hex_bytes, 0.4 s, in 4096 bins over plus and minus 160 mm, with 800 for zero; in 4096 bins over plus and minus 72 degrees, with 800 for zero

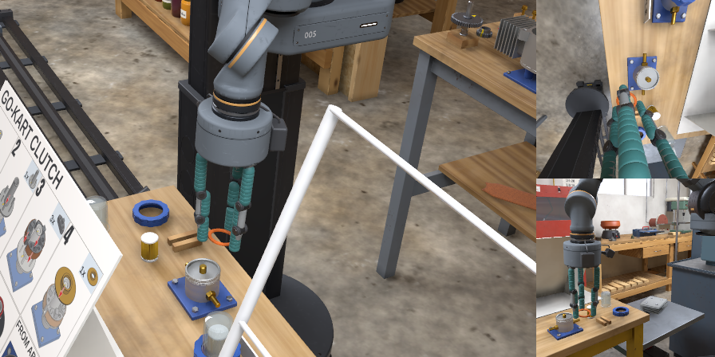R -10 697 929, -4 100 -3, -34 -4 -94, 42. Camera 772, 4 54 84, 100 -8 0

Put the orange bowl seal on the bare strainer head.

7E897C7D281A8147FEB18
